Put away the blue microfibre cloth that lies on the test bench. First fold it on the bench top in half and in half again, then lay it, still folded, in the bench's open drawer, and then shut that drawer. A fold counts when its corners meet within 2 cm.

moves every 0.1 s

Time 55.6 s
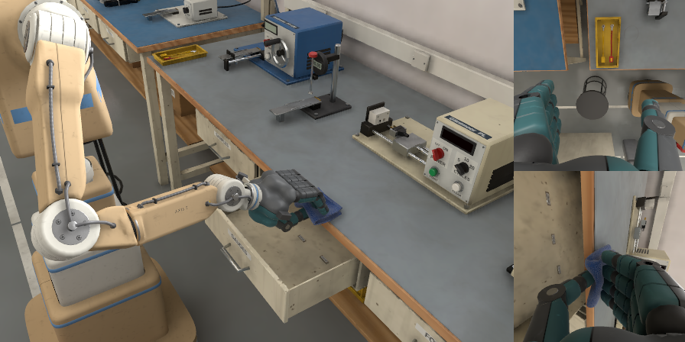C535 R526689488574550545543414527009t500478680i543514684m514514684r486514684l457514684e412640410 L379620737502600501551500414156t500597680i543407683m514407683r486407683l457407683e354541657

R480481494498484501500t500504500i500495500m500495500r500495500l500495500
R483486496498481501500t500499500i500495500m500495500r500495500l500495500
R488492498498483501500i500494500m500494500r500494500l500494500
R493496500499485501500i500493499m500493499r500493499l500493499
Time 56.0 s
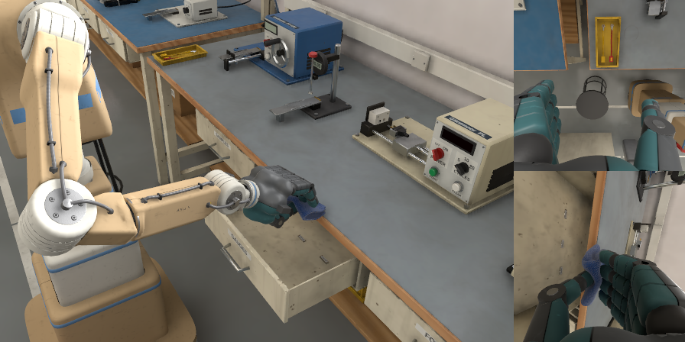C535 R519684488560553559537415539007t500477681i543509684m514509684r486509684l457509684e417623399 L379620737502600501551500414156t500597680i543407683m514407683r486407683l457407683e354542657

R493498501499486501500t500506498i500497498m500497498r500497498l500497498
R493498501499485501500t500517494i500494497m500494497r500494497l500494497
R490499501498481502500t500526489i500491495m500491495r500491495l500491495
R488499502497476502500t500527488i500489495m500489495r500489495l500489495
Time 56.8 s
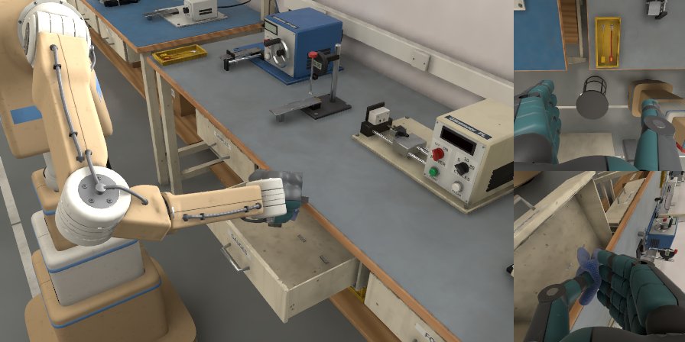C535 R508685492509559580505419559002t500479680i543507683m514507683r486507683l457507683e432621403 L379620737502600502551500414156t500597680i543407683m514407683r486407683l457407683e354541657

R488516517496467501500
R489520519495467500500
R490527517494471499500
R492539511494480499500
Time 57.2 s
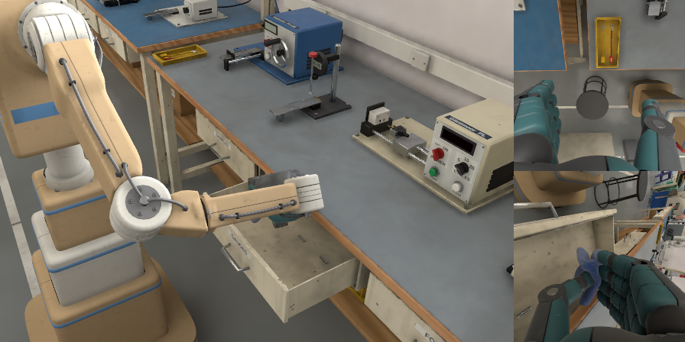C535 R504694499474563573477423559002t500479680i543507683m514507683r486507683l457507683e444638422 L379620737502600502551500414156t500597680i543407683m514407683r486407683l457407683e354541657

R495546505495490500500
R497544501496496500500
R499536498495499498500
R501528495492500495500
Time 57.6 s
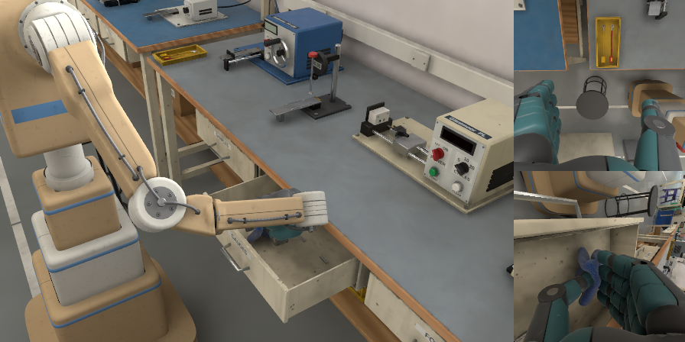C535 R502713501467567566471426560002t500479680i543507683m514507683r486507683l457507683e447647435 L379620737502600502551500414156t500597680i543407683m514407683r486407683l457407683e353541657

R503520493488500493500
R504515492485500492500
R504511491482500491500
R503508490481500491500
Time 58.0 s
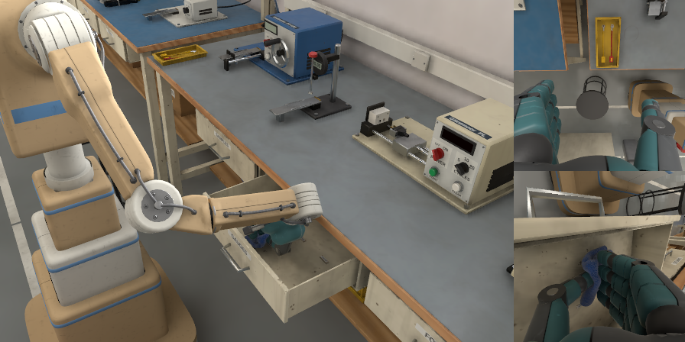C535 R504721498475582551464443574002t500479680i543506683m514507683r486506683l457506683e444649436 L379620737502600502551500414156t500597680i543407683m514407683r486407683l457407683e353541657

R504506491482500490500
R504504491482500490500
R503502492483500491500
R502501494486500493500
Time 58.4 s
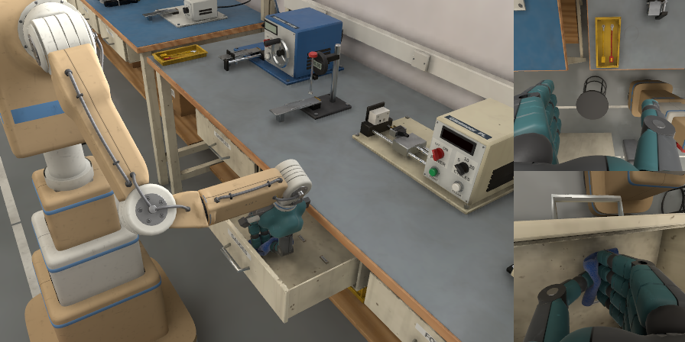C535 R506724494487595527458470586002t500478680i543506683m514506683r486506683l457506683e441652438 L379620737502600502551500414156t500597680i543407683m514407683r486407683l457407683e354541657

R501500495490500495500
R501499498
hold
hold
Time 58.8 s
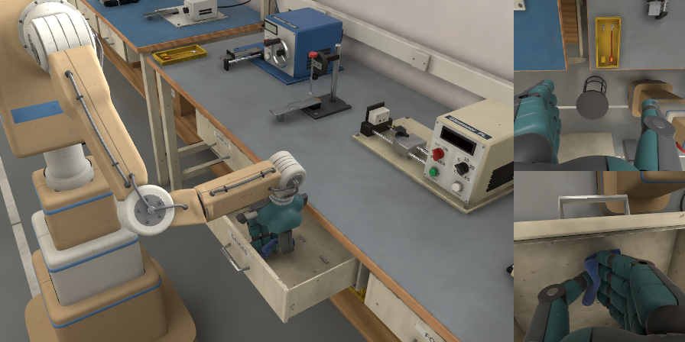C535 R507724493491598518457480588002t500478680i543506683m514506683r486506683l457506683e439654441 L379620737502600501551500414156t500597680i543407683m514407683r486407683l457407683e354541657

hold
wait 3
R499500499
hold
hold
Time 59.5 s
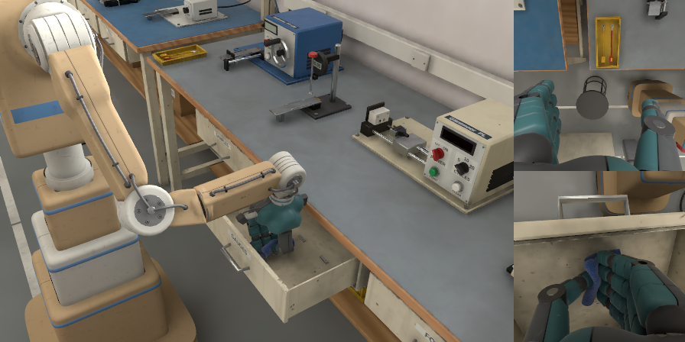C535 R506724493491598519457479588002t500478680i543506683m514506683r486506683l457506683e439654441 L379620737502600501551500414156t500597680i543407683m514407683r486407683l457407683e354541657

hold
Rt500523490i500493497m500493497r500493497l500493497
Rt500509496i500507500m500507500r500507500l500507500
Rt500490500i500523501m500523501r500523501l500523501
Rt500482500i500528500m500528500r500528500l500528500
Rt500479501i500522500m500525500r500525500l500522500
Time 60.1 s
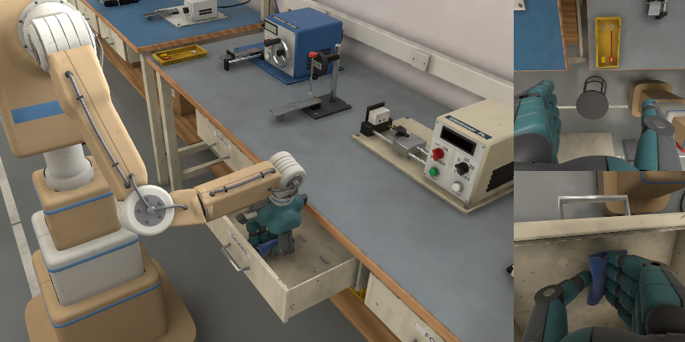C535 R506724493491598518457480588033t500470680i543529684m514529684r486529684l457529684e439654441 L379620737502600501551500414156t500597680i543407683m514407683r486407683l457407683e354541657

Rt500485501m500513500r500513500
Rt500493500m500505500r500505500
Rm500501500r500501500
hold
R500498499
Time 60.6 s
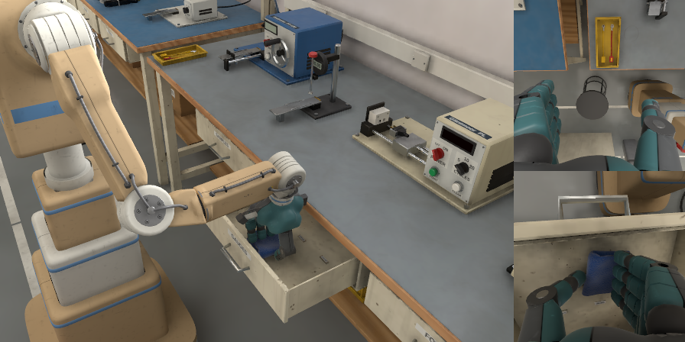C535 R506724493491598518457480588050t500460680i543536683m514536683r486536683l457536683e439654441 L379620737502600501551500414156t500597680i543407683m514407683r486407683l457407683e353541657

R501497498
R501496497
R501495496
R502492495
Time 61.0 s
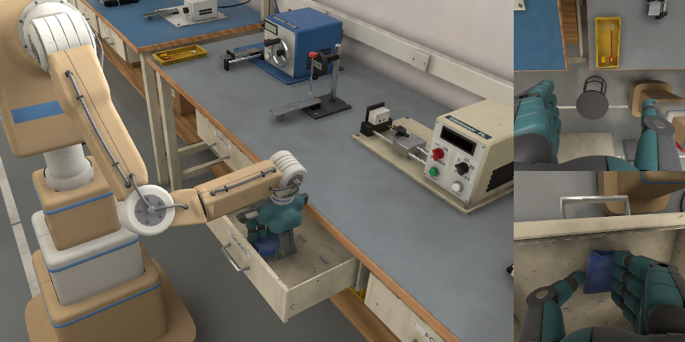C535 R507723492492598518457480588050t500460680i543536683m514536683r486536683l457536683e440654440 L379620737502600501551500414156t500597680i543407683m514407683r486407683l457407683e353541657

R502489495
R501485496
R500482497501502501500
R498478497502506501500
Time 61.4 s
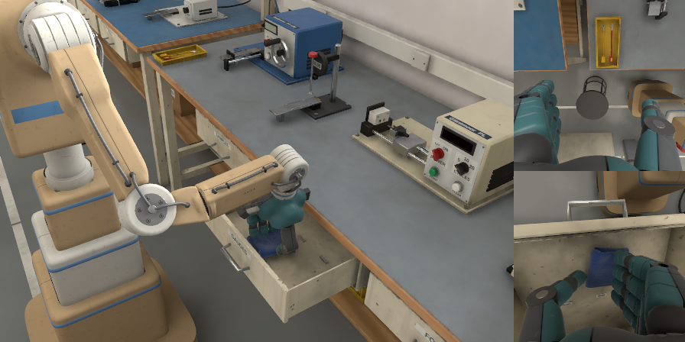C535 R508717491491598519458479588050t500460680i543536683m514536683r486536683l457536683e441651436 L379620737502600501551500414156t500597680i543407683m514407683r486407683l457407683e354541657

R497473497504510501500
R496466498506514502500
R496463498507516502500
R496464498507515502500
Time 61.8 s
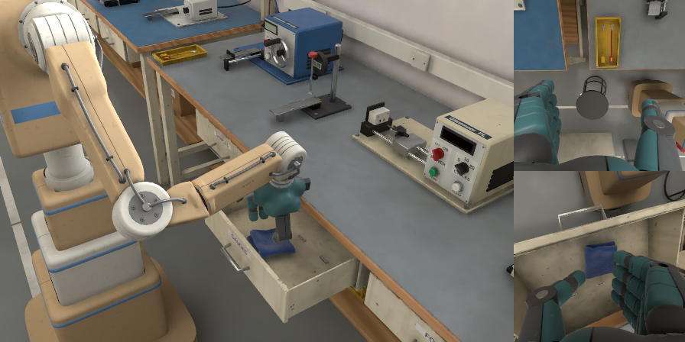C535 R506704490494596527476472593050t500460680i543536683m514536683r486536683l457536683e442643425 L379620737502600501551500414156t500597680i543407683m514407683r486407683l457407683e353541657

R496470498506513502500
R497477499504510502500
R498485499503506502500
R499492499
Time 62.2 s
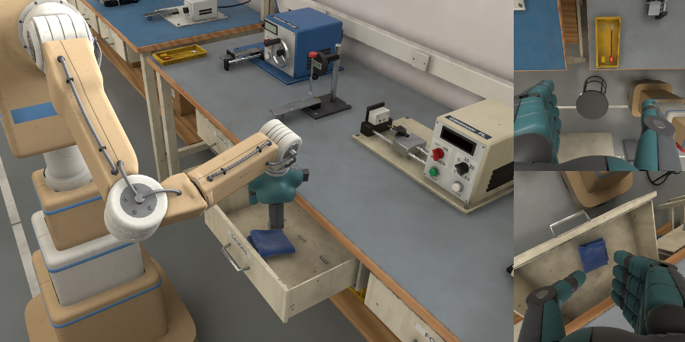C535 R505694490497594533491467594050t500460680i543536683m514536683r486536683l457536683e442633416 L379620737502600501551500414156t500597680i543407683m514407683r486407683l457407683e354541657

R500498499501501500500
hold
hold
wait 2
R500498498
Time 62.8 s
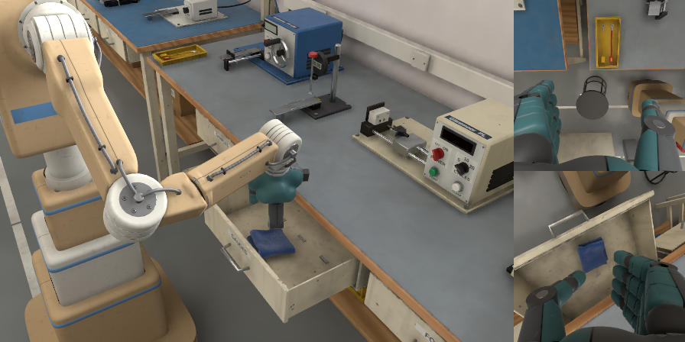C535 R505694490497594534492466594050t500460680i543536683m514536683r486536683l457536683e442633416 L379620737502600501551500414156t500597680i543407683m514407683r486407683l457407683e354541657

hold
hold
R499499498
hold
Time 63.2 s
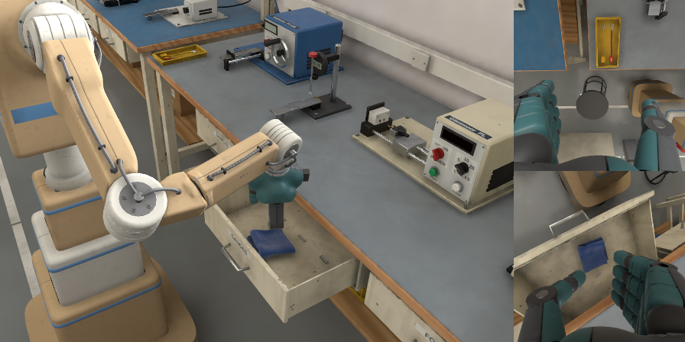C535 R505693490497594534492466594050t500460680i543536683m514536683r486536683l457536683e442632416 L379620737502600501551500414156t500597680i543407683m514407683r486407683l457407683e354541657

R498499498t500502500i500498500m500498500r500498500l500498500
R492499495502506499500t500505500i500495500m500495500r500495500l500495500
R484499491504513498500
R473499485507520497500t500505500i500495500m500495500r500495500l500495500
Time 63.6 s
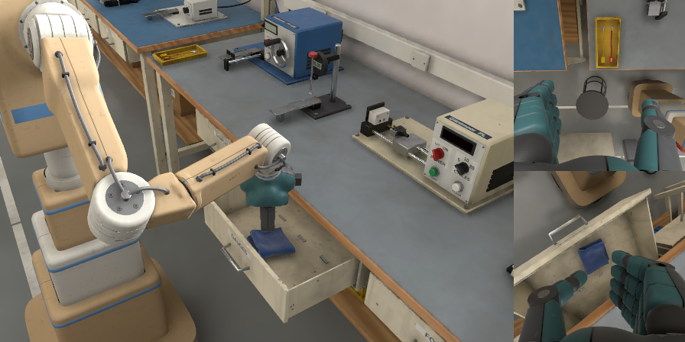C535 R501694488503593537503463593043t500464680i543532683m514532683r486532683l457532683e438628410 L379620737502600501551500414156t500597680i543407683m514407683r486407683l457407683e354541657

R466499482509526496500t500505500i500495500m500495500r500495500l500495500
R461499480511529495500t500505500i500495500m500495500r500495500l500495500
R460499481511529495500t500505500i500495500m500495500r500495500l500495500
R460499482511528496500t500505500i500495500m500495500r500495500l500495500
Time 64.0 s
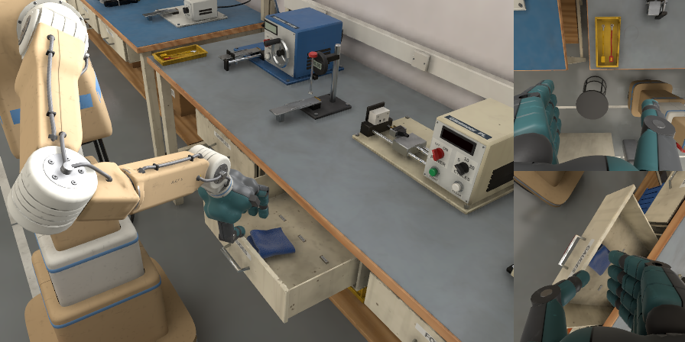C535 R485694480527586543538449577032t500469680i543526683m514526683r486526683l457526683e422605393 L379620737503600502551500414156t500597680i543407683m514407683r486407683l457407683e354541657

R462499484511526497500t500505500i500495500m500495500r500495500l500495500
R465505486510524497500t500505500i500495500m500495500r500495500l500495500
R469514487508523496500t500504500i500495500m500495500r500495500l500495500
R475523487507520496500t500504500i500495500m500495500r500495500l500495500
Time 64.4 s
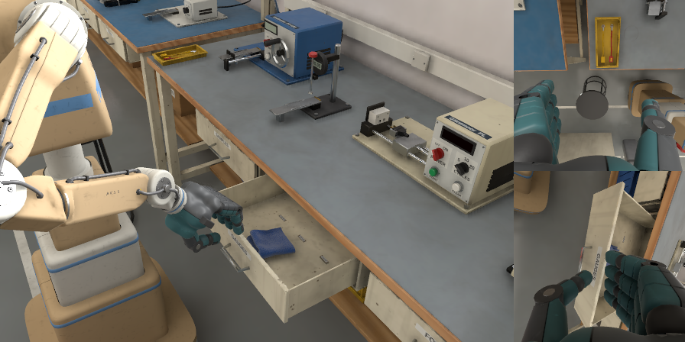C535 R471698474548578541558437552021t500473680i543520683m514520683r486520683l457520683e395606391 L379620737502600501551500414156t500597680i543407683m514407683r486407683l457407683e354542657

R483533489505514496500t500504500i500495500m500495500r500495500l500495500
R490542493504509496500t500504500i500495500m500495500r500495500l500495500
R494548496503507497500t500504500i500495500m500495500r500495500l500495500
R496552497503507497500t500504500i500495500m500495500r500495500l500495500
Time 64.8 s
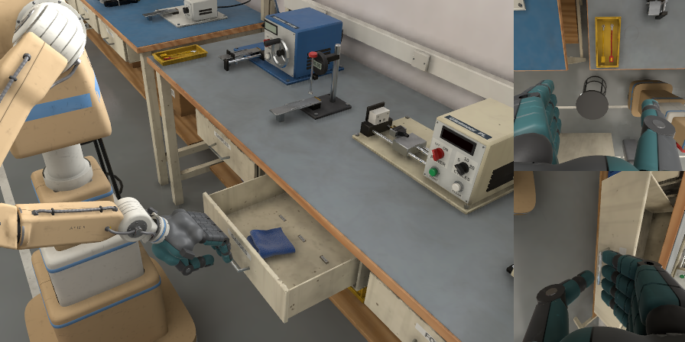C535 R468716472558572537560431540012t500477680i543515683m514515683r486515683l457515683e367629409 L379620737503600501551500414156t500597680i543407683m514407683r486407683l457407683e354542657

R502545501502505498500t500504500i500495500m500495500r500495500l500495500
R508536504501503499500t500504500i500495500m500495500r500495500l500495500
R514521508t500504500i500495500m500495500r500495500l500495500
R517508509t500504500
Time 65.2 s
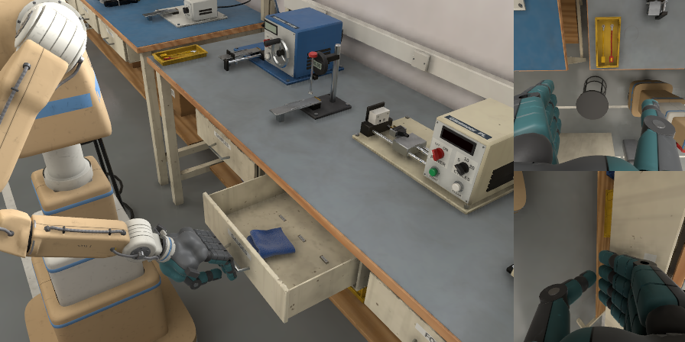C535 R472730475561570536560429536001t500481680i543508683m514508683r486508683l457508683e365642422 L379620737502600502551500414156t500597680i543407683m514407683r486407683l457407683e354542657

R523500513t500504500
R531498518t500504500
R537498522t500504501
R538498523t500504501
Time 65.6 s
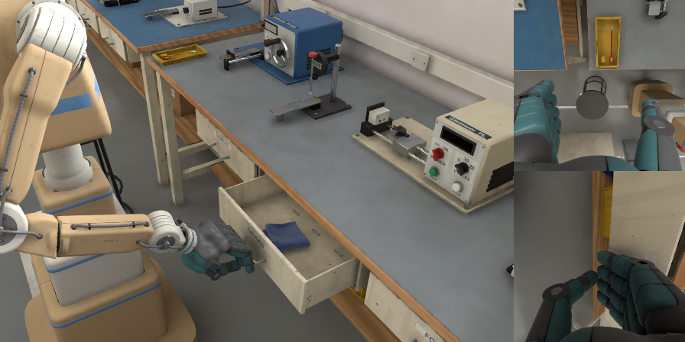C535 R485730483561571536560429537000t500485680i543506683m514506683r486506683l457506683e374649426 L379620737502600502551500414156t500597680i543407683m514407683r486407683l457407683e354542657

R539498523t500505500
R539498523t500504498i500499500m500499500r500499500l500499500
R537498522500500500500t500511495i500496499m500496499r500496499l500496499
R535498520t500518491i500493497m500493497r500493497l500493497
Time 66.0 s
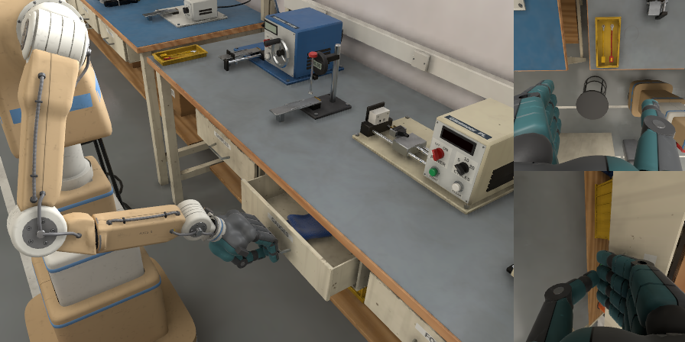C535 R501730492561571536560429536000t500488680i543505683m514505683r486505683l457505683e388657432 L379620737502600502551500414156t500597680i543407683m514407683r486407683l457407683e354541657

R531498518t500512494i500496498m500496498r500496498l500496498
R527499515t500505498i500499500m500499500r500499500l500499500
R521499511t500499500i500502501m500502501r500502501l500502501
R515498508
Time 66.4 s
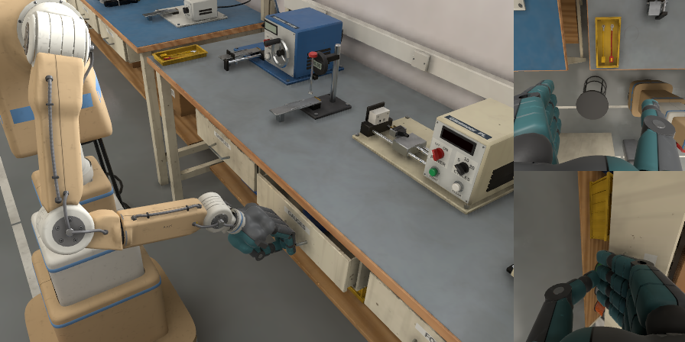C535 R511730498561571536561429537000t500488680i543506683m514506683r486506683l457506683e399661437 L379620737502600501551500414156t500597680i543407683m514407683r486407683l457407683e354541657

R509498504
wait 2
R500499499
R501499500t500502500
R502499501
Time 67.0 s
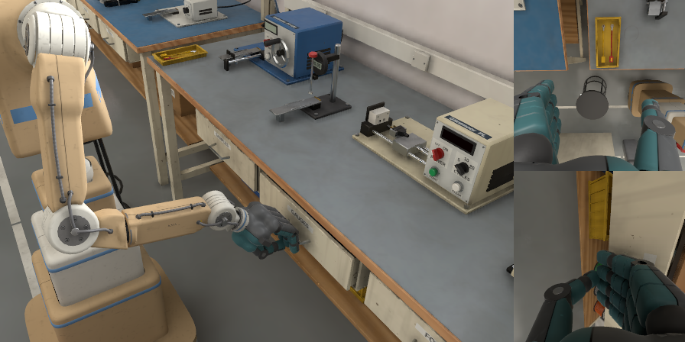C535 R513730499561571536561429537000t500487680i543506683m514506683r486506683l457506683e401662439 L379620737502600501551500414156t500597680i543407683m514407683r486407683l457407683e354541657

R503499502
R504499502
hold
R503499501
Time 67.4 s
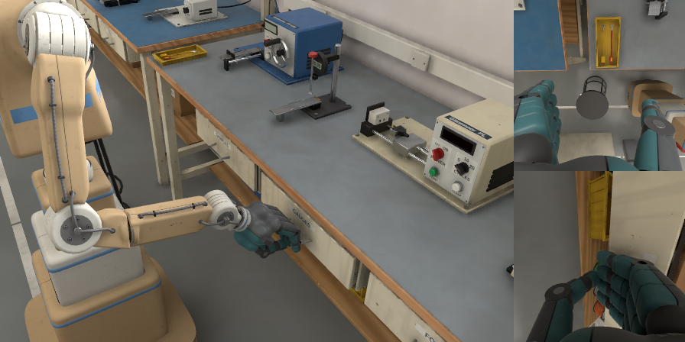C535 R514730500561571536561429536000t500488680i543506683m514506683r486506683l457506683e402662439 L379620737502600501551500414156t500597680i543407683m514407683r486407683l457407683e354541657

R503499501t500501499
R503499501
R502499501
R502499501
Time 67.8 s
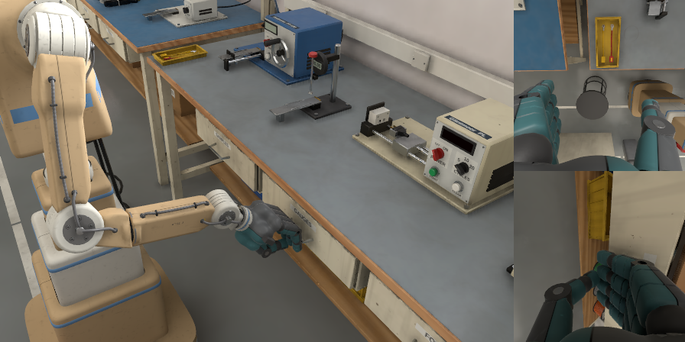C535 R515730500561571536561429537000t500488680i543506683m514506683r486506683l457506683e403662440 L379620737502600501551500414156t500597680i543407683m514407683r486407683l457407683e354541657

R503499501
R503499501
R504499501
R504499502
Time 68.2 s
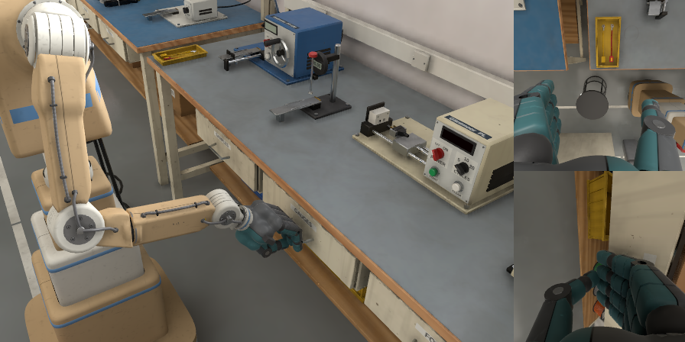C535 R515730501561571536561429536000t500488680i543505683m514505683r486505683l457505683e404663440 L379620737503600501551500414156t500597680i543407683m514407683r486407683l457407683e354541657

R500499499
hold
hold
hold
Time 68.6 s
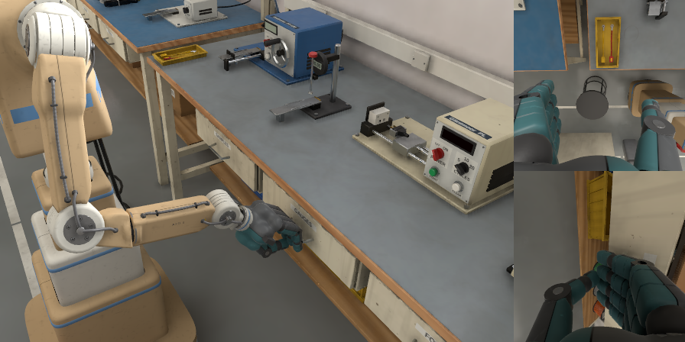C535 R515730500561571536560429536000t500488680i543506683m514506683r486506683l457506683e403662440 L379620737502600501551500414156t500597680i543407683m514407683r486407683l457407683e354541657

hold
hold
R492497495500500501500
R483494489499500502500t500493501i500509501m500509501r500509501l500509501
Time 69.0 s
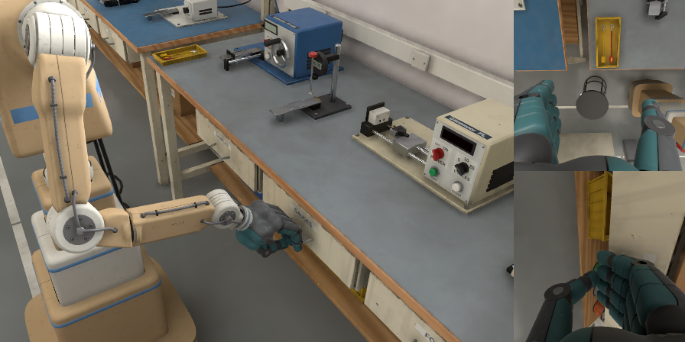C535 R514729500561571536561429536000t500488680i543506683m514506683r486506683l457506683e403662439 L379620737502600501551500414156t500597680i543407683m514407683r486407683l457407683e354541657

R473490483498500503500t500480501i500524501m500517501r500517501l500524501
R469484480499500503500t500470500i500529500m500531500r500531500l500529500
R469479480498500504500t500473500i500521500l500521500
R471475482498500505500i500517499m500517499r500517499l500517499
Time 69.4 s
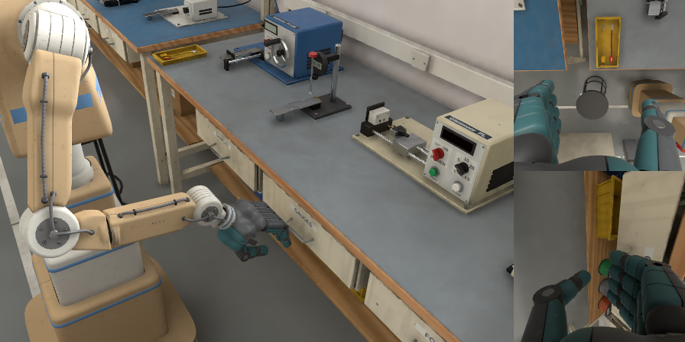C535 R502723493557575534564433538041t500466681i543532684m514532684r486532684l457532684e393657430 L379620737503600501551500414156t500597680i543407683m514407683r486407683l457407683e354541657

R476474485498500504500
R481477487498500503500i500505500m500505500r500505500l500505500
R486482490499500503500
R490487493
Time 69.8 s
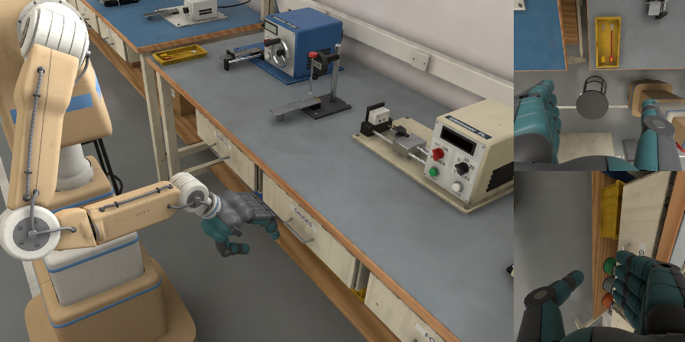C535 R493714487554578532567438540059t500456681i543541684m514541684r486541684l457541684e390649420 L379620737502600501551500414156t500597680i543407683m514407683r486407683l457407683e354541657

R495493496500500501500
hold
hold
hold
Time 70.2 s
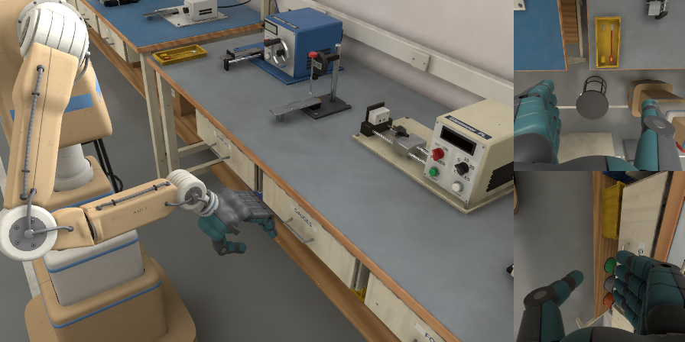C535 R492712487553579531568438540059t500456680i543541684m514541684r486541684l457541684e390648418 L379620737502600501551500414156t500597680i543407683m514407683r486407683l457407683e354541657

hold
hold
hold
hold
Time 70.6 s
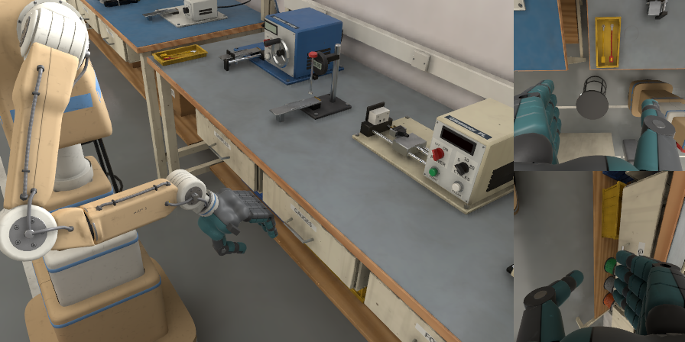C535 R492712487553579531568438540059t500456680i543541684m514541684r486541684l457541684e390648418 L379620737502600501551500414156t500597680i543407683m514407683r486407683l457407683e354541657

hold
hold
hold
hold
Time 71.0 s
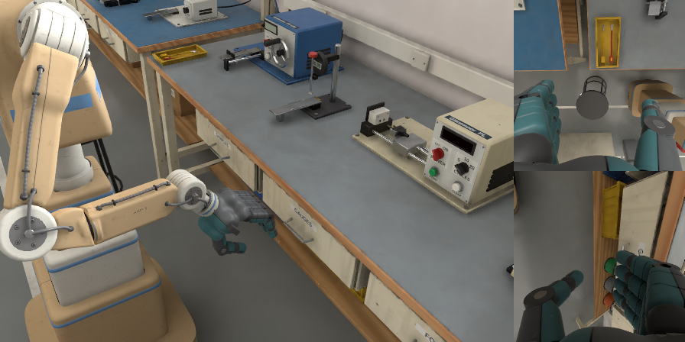C535 R492712487553579531568438540059t500456680i543541684m514541684r486541684l457541684e390648418 L379620737502600501551500414156t500597680i543407683m514407683r486407683l457407683e354541657

done
